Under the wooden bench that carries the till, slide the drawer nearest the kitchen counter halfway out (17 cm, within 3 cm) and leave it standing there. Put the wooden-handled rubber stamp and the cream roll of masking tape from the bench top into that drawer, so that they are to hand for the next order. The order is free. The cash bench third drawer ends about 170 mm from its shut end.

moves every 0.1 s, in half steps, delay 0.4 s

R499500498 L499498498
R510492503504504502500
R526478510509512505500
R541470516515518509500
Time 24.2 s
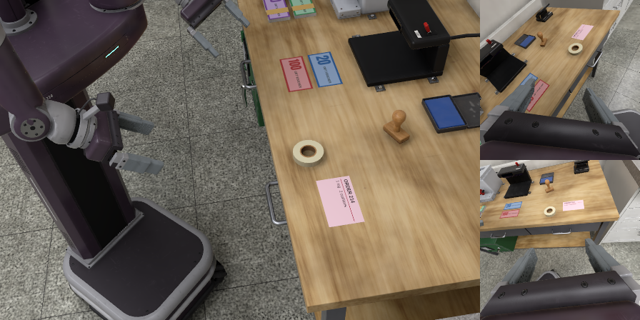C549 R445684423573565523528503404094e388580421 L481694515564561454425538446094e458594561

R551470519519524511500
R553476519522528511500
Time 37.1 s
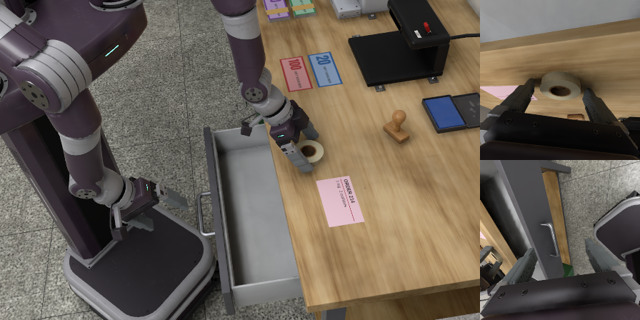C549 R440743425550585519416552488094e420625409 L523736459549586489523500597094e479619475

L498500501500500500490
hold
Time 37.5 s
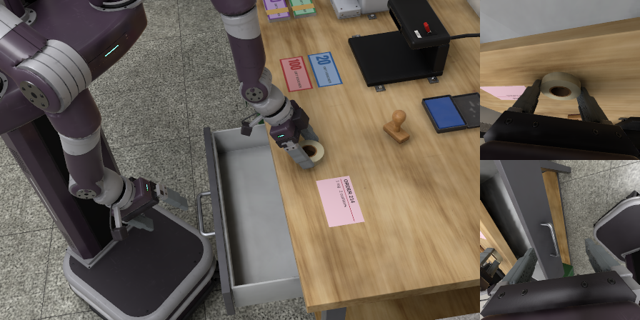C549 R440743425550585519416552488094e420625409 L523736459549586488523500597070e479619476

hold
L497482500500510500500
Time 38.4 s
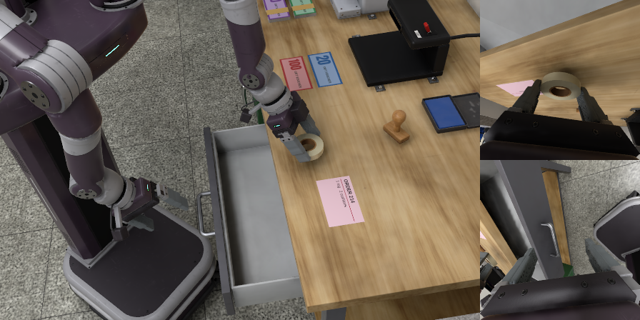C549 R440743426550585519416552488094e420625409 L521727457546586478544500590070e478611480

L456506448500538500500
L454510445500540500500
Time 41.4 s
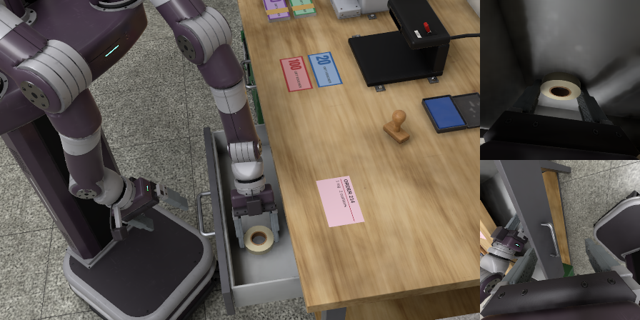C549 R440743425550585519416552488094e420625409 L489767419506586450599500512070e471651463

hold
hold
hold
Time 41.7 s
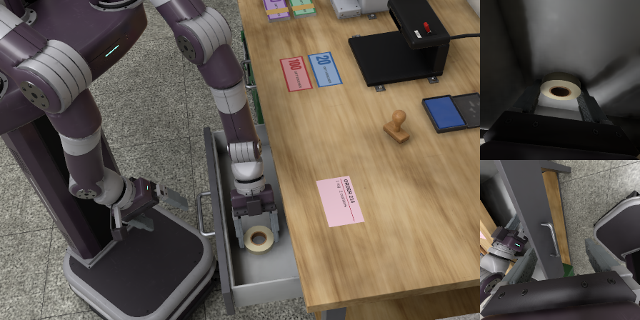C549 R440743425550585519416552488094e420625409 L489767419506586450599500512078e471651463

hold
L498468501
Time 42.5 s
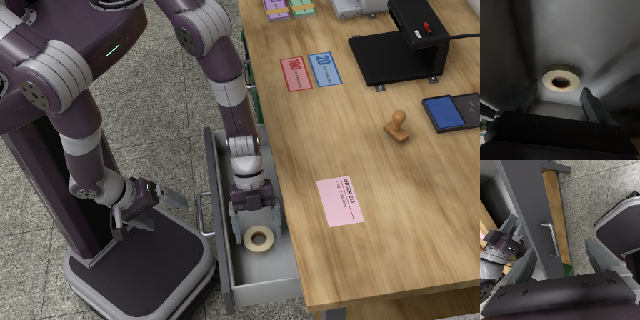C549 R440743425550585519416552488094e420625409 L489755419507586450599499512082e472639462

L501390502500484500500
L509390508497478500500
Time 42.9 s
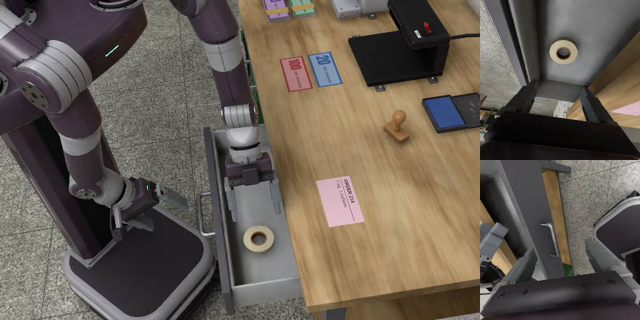C549 R440743425550585519416552488094e420625409 L489731419508586450599499515082e470615463

L575460555498470501500
L588486565500472500500
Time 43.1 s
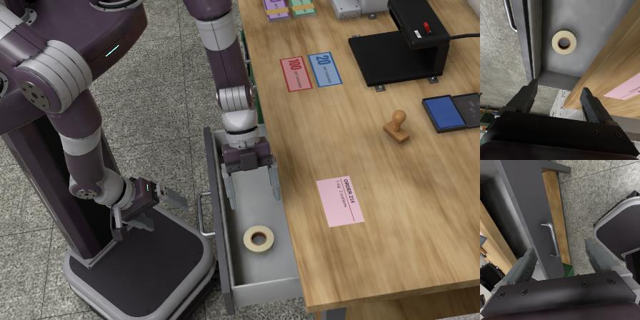C549 R440743425550585519416552488094e420625409 L490719420513586450597499523082e467603466

L590498569499474498500
L590502569499476498500
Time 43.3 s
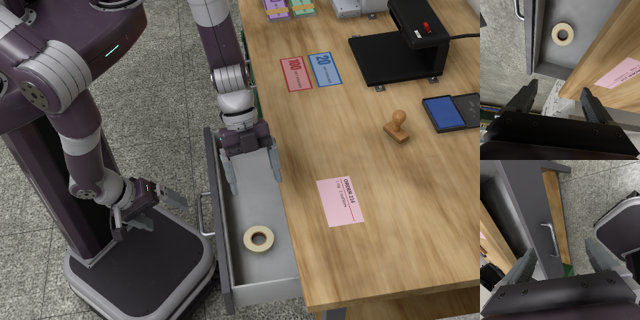C549 R440743425550584519416552488094e420625409 L493711422517585451595499531060e467596470

L590504571499474498500
L593504572499474498500
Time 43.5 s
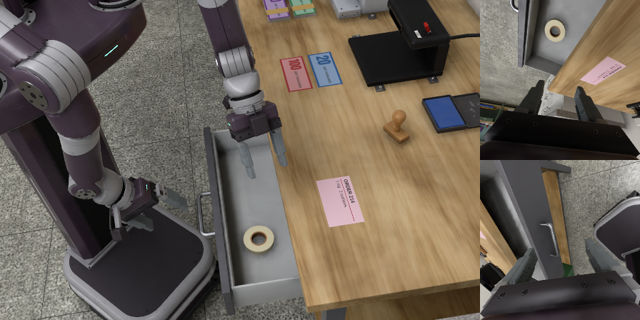C549 R440743425550585519416552488094e420625409 L502708429522585453591500542059e471595474

L592502570500474497500
L592502570500474497500
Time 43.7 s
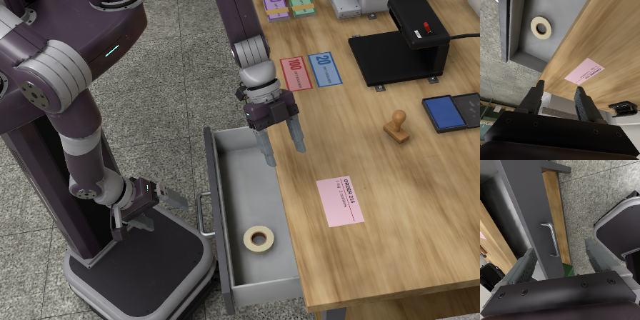C549 R440743425550585519416552488094e420625409 L512709436526585455587500550059e476596479

L592502570499474498500
L590504571499474498500
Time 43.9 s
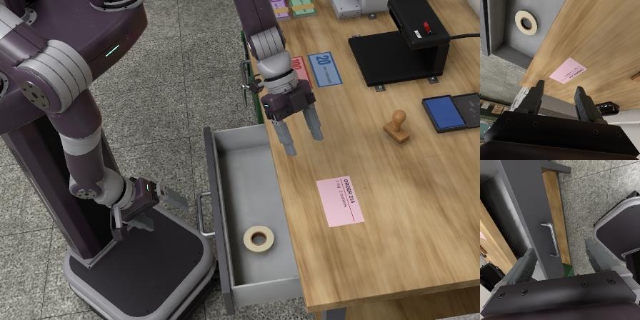C549 R440743425550585519416552488094e420625409 L523709444531585457582500558059e481598484

L590502571499474496500
L592502570499474496500
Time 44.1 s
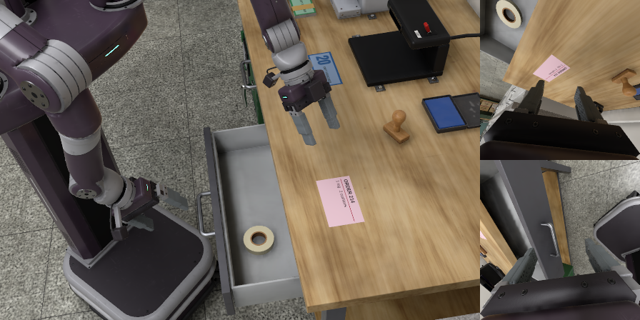C549 R440743425550585519416552488094e420625409 L533710451535585460576500565059e485599488

L586502567499476498500
L570500556499480498500
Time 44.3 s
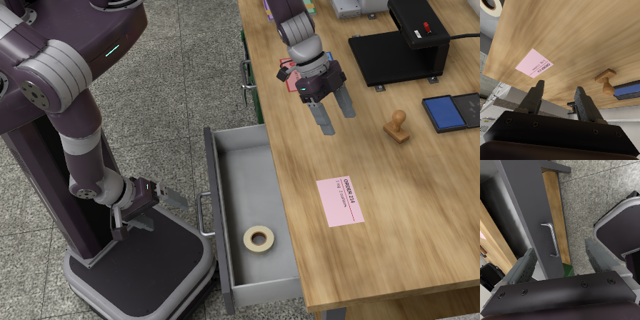C549 R440743425550585519416552488094e420625409 L543711459538584463569500572059e490602492

L551498541500484497500
L527496522
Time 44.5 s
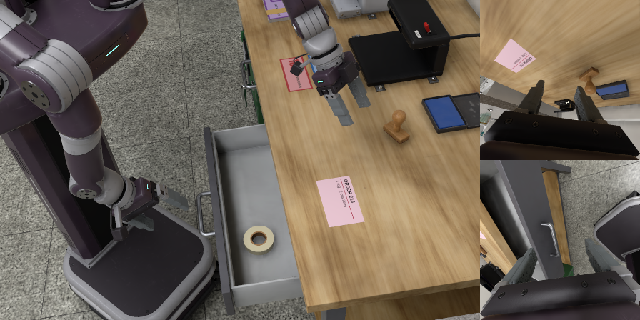C549 R440743426550585519416552488094e420625409 L555712468544584467560500580059e493605497

L508496507
hold
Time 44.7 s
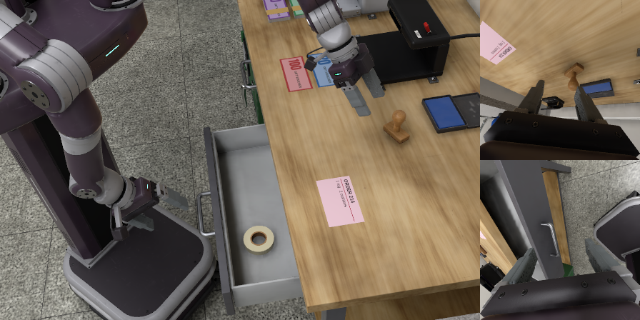C549 R440743426550585519416552488094e420625409 L563712474546584470554501584059e496608500

hold
hold
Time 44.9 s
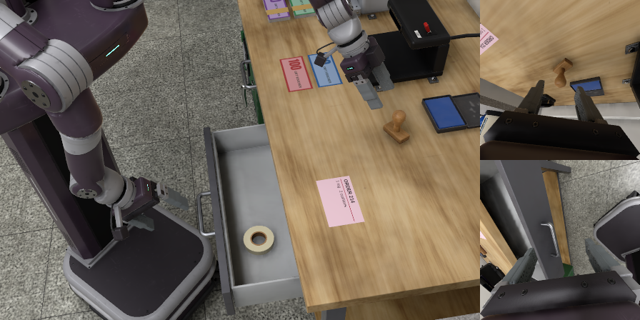C549 R440743426550585519416552488094e420625409 L567712477547583471551500586059e497609501

hold
L496498498
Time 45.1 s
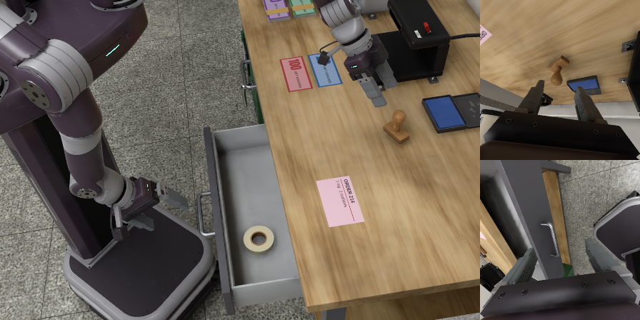C549 R440743426550585519416552488094e420625409 L567712477547583472551500586059e497609501

L495496497
hold
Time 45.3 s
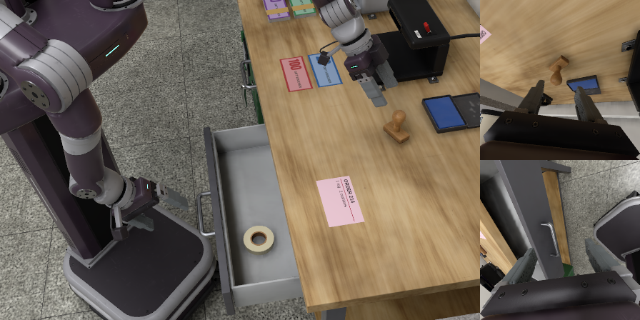C549 R440743426550585519416552488094e420625409 L567712477548583472551500586059e497609501

hold
hold
L511520488500498500500
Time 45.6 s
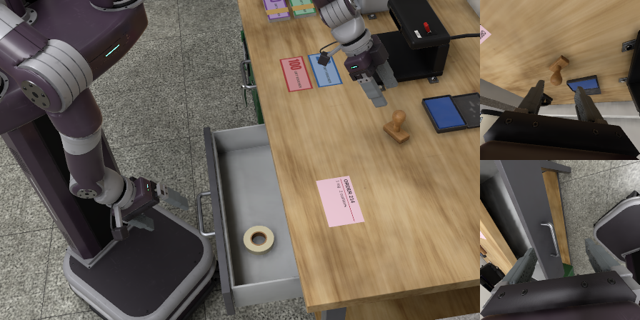C549 R440743426550585519416552488094e420625409 L567712477548583472551500586059e497609501

L526542474
L532550469
L532548472
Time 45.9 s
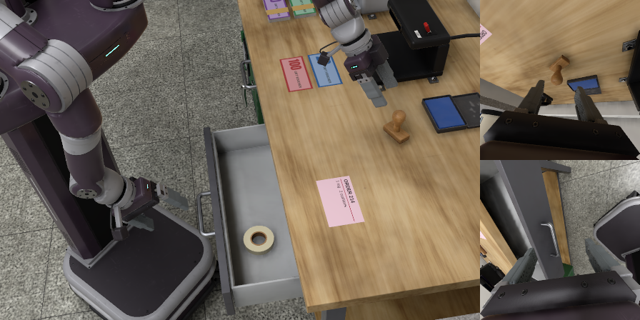C549 R440743426550585519416552488094e420625409 L567712477548583472551500586059e497609501

L527540479
L519530485499500498500
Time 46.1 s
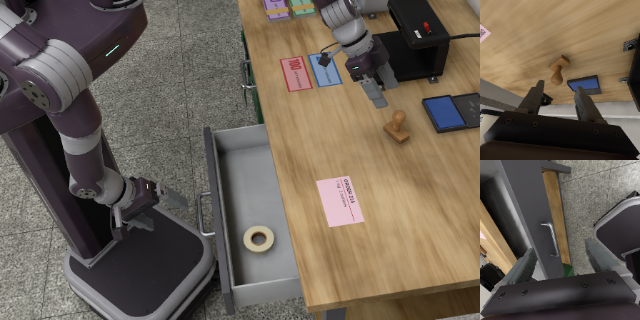C549 R440743426550585519416552488094e420625409 L570717474547584472550500586059e498616499

L509514493
hold
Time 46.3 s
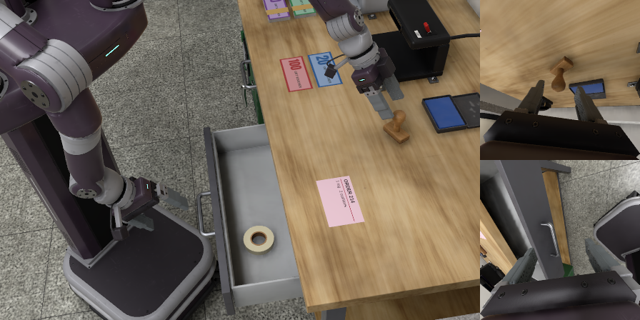C549 R440743425550585519416552488094e420625409 L573722472547584472551500586059e499624498

hold
L497496500499500498460
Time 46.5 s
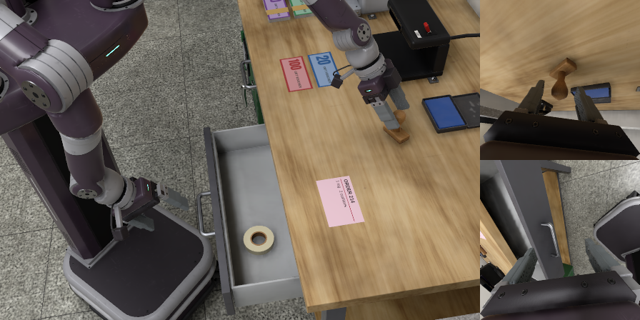C549 R440743425550585519416552488094e420625409 L576726470547584472551500586059e499630497

L497498500500500500460
L497498500500500500460
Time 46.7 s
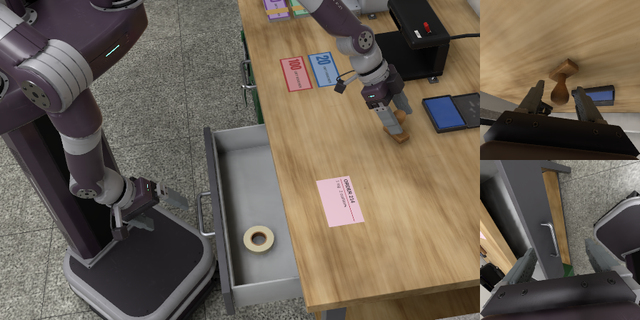C549 R440743426550585519416552488094e420625409 L576728469547584472551500586059e499632497

L497496500500500500490
L496496501502500499490
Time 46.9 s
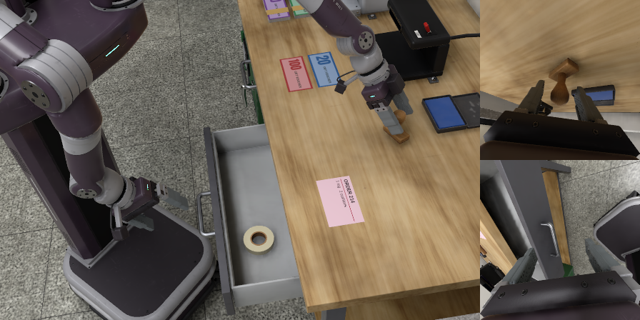C549 R440743426550585519416552488094e420625409 L577727469548583472551501586051e499632497

L496498501502500499490
hold
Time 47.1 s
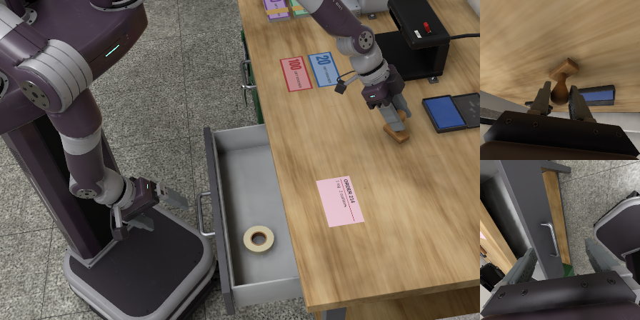C549 R440743426550585519416552488094e420625409 L577728469547583472551501586030e499632497

hold
hold
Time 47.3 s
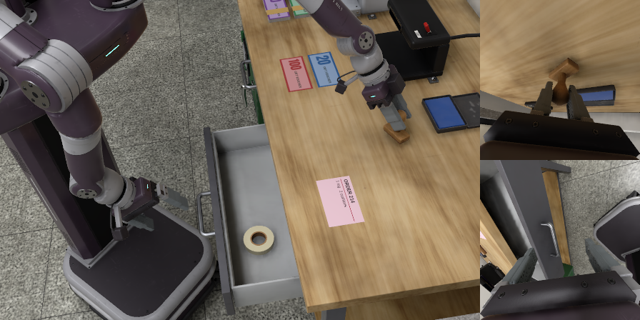C549 R440743426550585519416552488094e420625409 L577727469547583472551500586030e499632497

hold
hold
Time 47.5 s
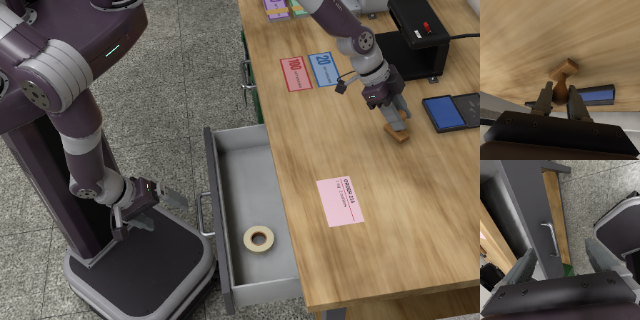C549 R440743426550585519416552488094e420625409 L577727469548583472551500586030e499632497

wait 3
L493470501500506500500
L489442499500514500500
L473428496500518500500
L453426489500522500500
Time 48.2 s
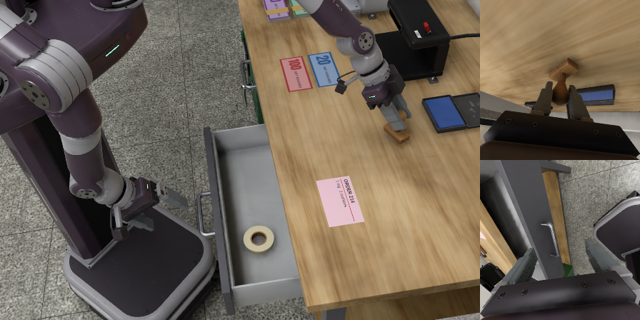C549 R440743426550585519416552488094e420625409 L576727469547584472551500586030e499632497

L428436483500526500500
L406448478498528501500
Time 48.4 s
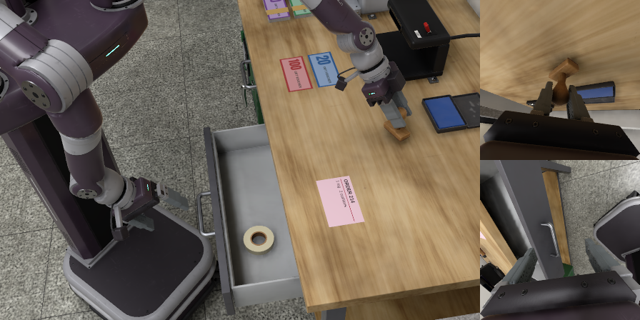C549 R440743426550585519416552488094e420625409 L576722469546583470555500584030e499626498

L395456474498526501500
L392460474501526502500
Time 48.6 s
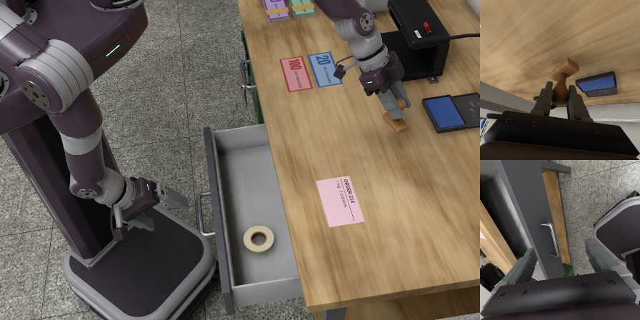C549 R440743426550585519416552488094e420625409 L572714468544583466561499579030e498616498

L388470474501528502500
L385480474500530503500
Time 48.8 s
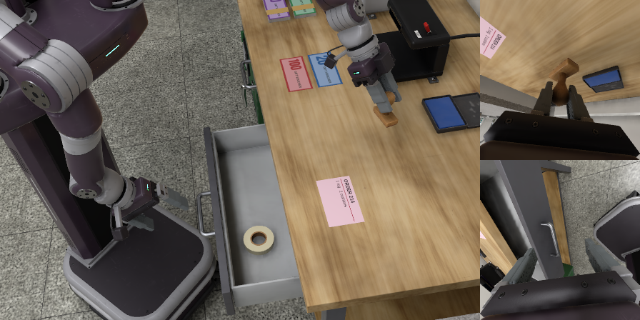C549 R440743426550585519416552488094e420625409 L562708466541583462569500572030e496606498

L386492473500530503500
L386504473500530500500
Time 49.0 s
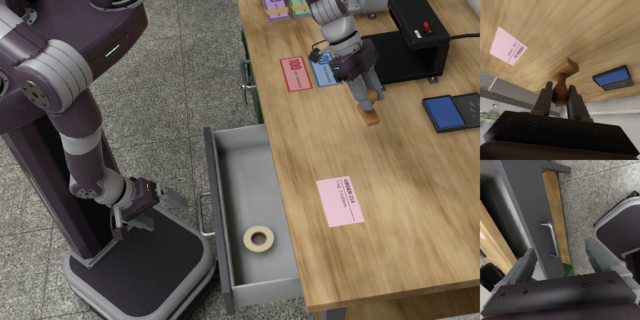C549 R440743426550585519416552488094e420625409 L551704463537583458575499566030e492598497

L389518473500528500500
L390530475498528501500
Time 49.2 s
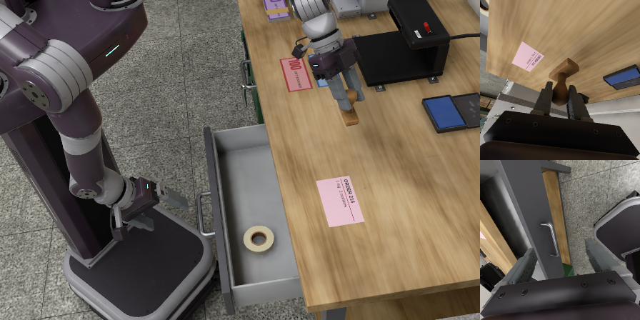C549 R440743426550585519416552488094e420625409 L536701460531583454584500555030e489592496

L393540475498528501500
L397546477500528500500
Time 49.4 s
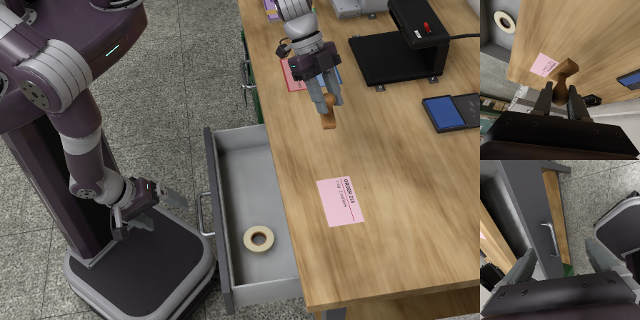C549 R440743426550585519416552488094e420625409 L527702457527583452588499548030e486590494

L399550479500526500500
L404552479500524500500
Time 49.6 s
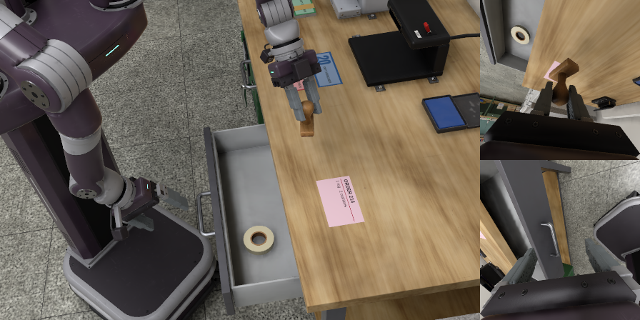C549 R440743425550585519416552488094e420625409 L512706454520583448593500536030e485591491

L418556484500522500500
L436560487500518503500
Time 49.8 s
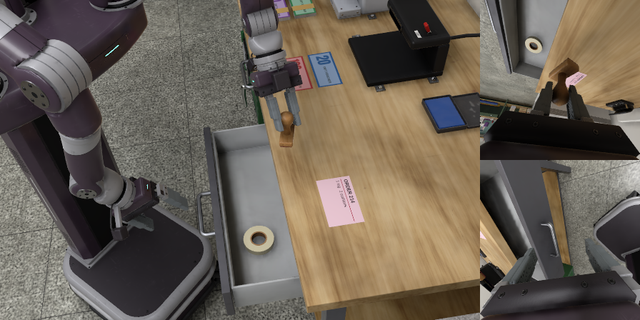C549 R440743425550585519416552488094e420625409 L504711452516583447596500529030e484594488

L462558494
L484548500500502500500
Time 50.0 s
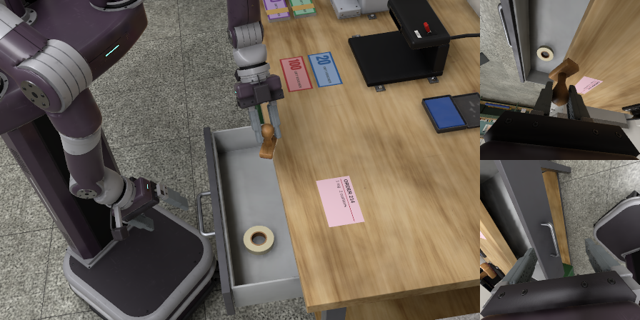C549 R440743425550585519416552488094e420625409 L491718449510583446598499518030e484599483

L496528501
hold
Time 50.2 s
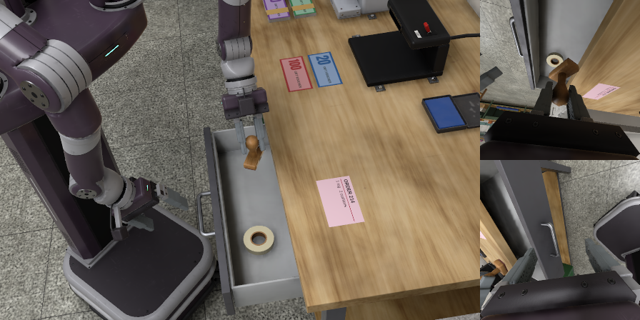C549 R440743425550585519416552488094e420625409 L486725448506583445599501512030e484606480

hold
hold
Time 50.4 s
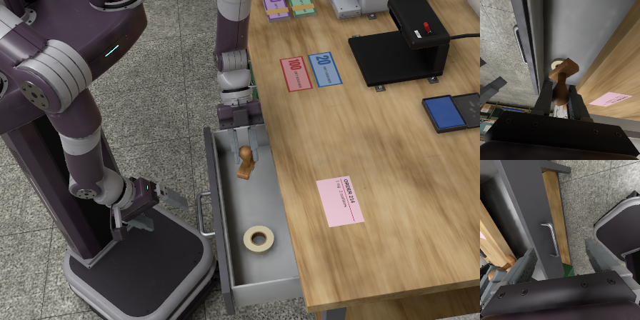C549 R440743425550585519416552488094e420625409 L484730448506583445599501512030e485612478

hold
L498498501
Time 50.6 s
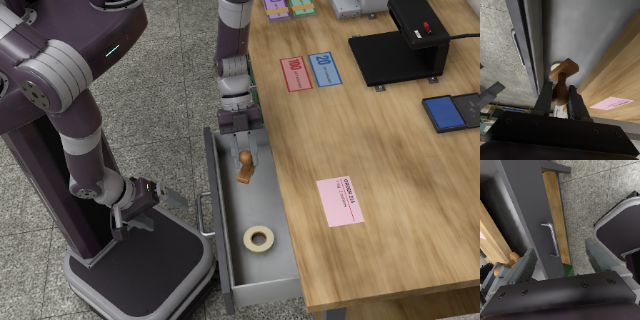C549 R440743425550585519416552488094e420625409 L485730448506583445599500512030e485613478

L501498502
hold
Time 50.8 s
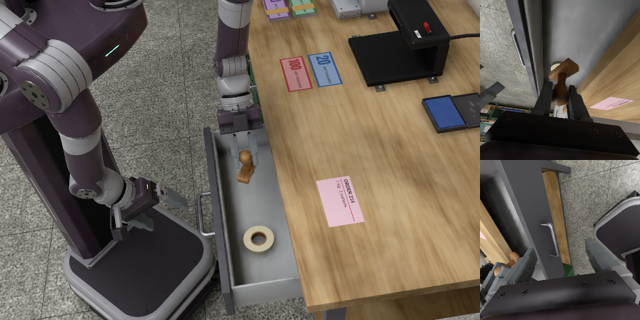C549 R440743425550585519416552488094e420625409 L485730448506583445599500512030e485613478

hold
hold
L497528500
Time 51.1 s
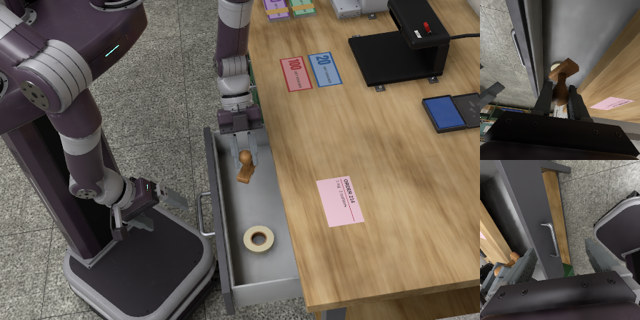C549 R440743425550585519416552488094e420625409 L485730448506583445599500512030e485613478

L497558500
L497580500
L497590502500500497500
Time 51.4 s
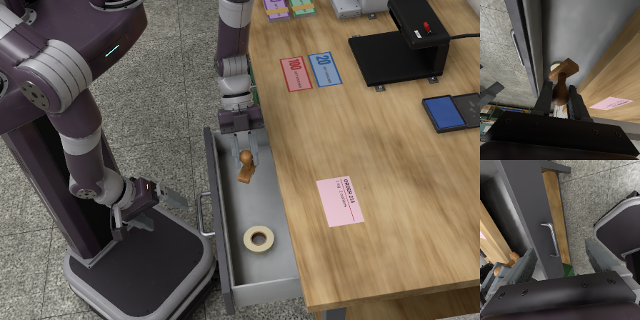C549 R440743425550585519416552488094e420625409 L485730448506583445599500512030e485613478

L497580502
L497560502
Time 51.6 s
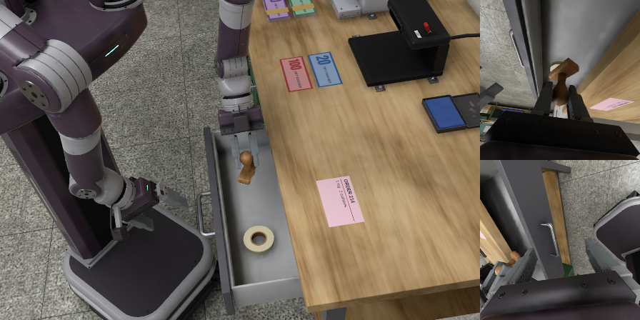C549 R440743425550585519416552488094e420625409 L485737448506583445599501512030e486620478

L498540501
L498524501
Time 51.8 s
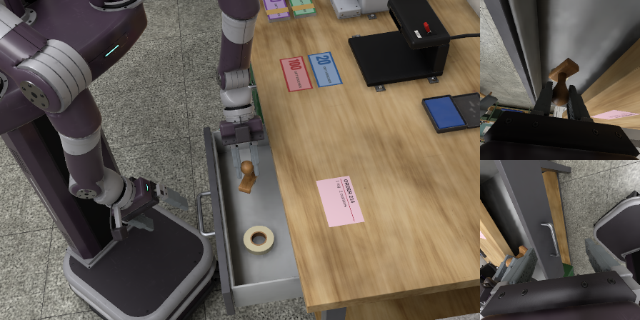C549 R440743425550585519416552488094e420625409 L485745448506583445599501512030e486630477

L498510501
L498500501500500500500
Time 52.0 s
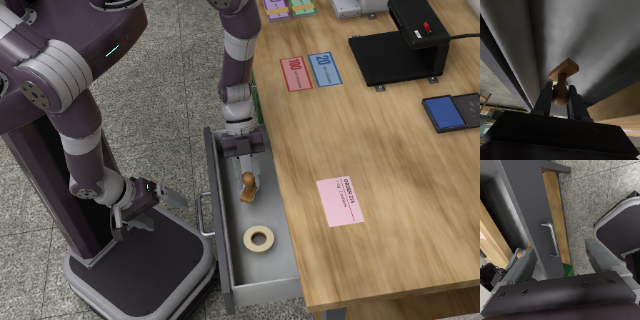C549 R440743425550585519416552488094e420625409 L485753448506583445599500511030e486638477

L498500501
hold
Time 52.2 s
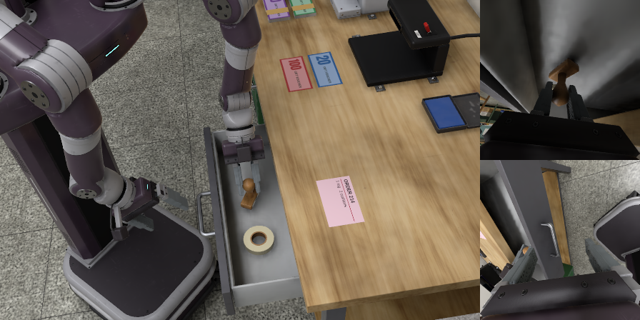C549 R440743425550585519416552488094e420625409 L485757448507583445599500512030e485641478

L498500501500500500522
hold
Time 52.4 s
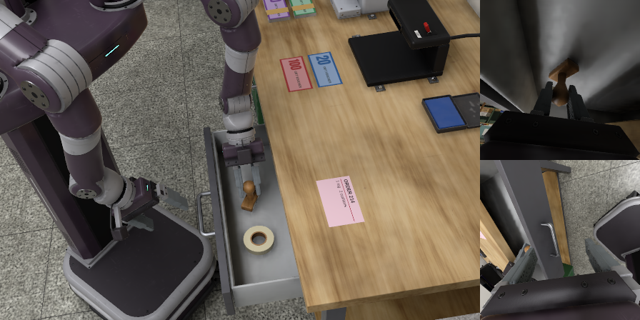C549 R440743425550585519416552488094e420625409 L485758448507583445599500512030e485641478

hold
hold
hold
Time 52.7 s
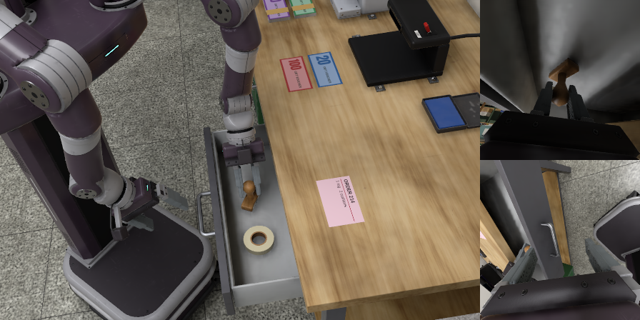C549 R440743425550585519416552488094e420625409 L485758448506583445599500512041e486641478

hold
L497472500
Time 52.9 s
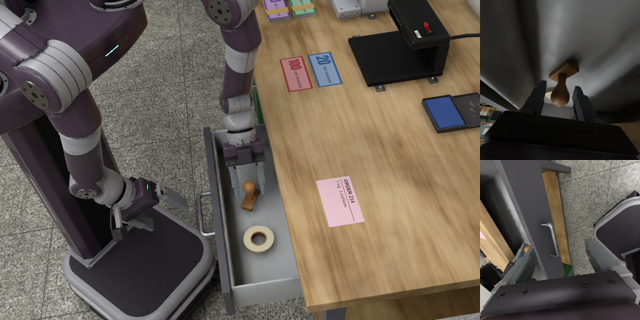C549 R440743425550585519416552488094e420625409 L485758448506583445599500512052e486641478

L497444500
L499422498
L497408500500500500540
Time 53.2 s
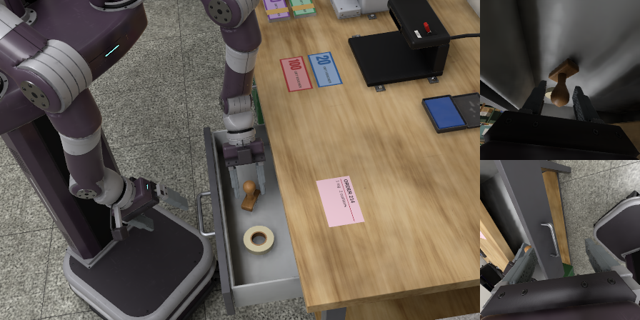C549 R440743425550585519416552488094e420625409 L485758448506583445599500512052e486641478

L498402504500500500540
L497402510500502500522
